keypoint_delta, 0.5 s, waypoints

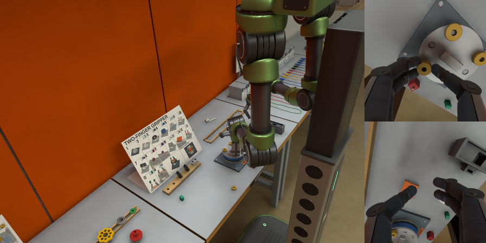R 332 962 1420, 0 100 0, 99 0 -16, 27, tips 0 -23 146, 12 21 146, -12 22 146. L 185 997 1154, -1 100 -2, 11 2 99, 17, tips 0 18 145, 12 -16 146, -12 -17 146. Base. Camera 1883, -6 56 83, 99 10 0

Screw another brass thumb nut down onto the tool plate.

R500500500505500499496500500t500501500i500500500m500500500 L500508500497500485501501514t500496499i500502499m500503499 B500500500
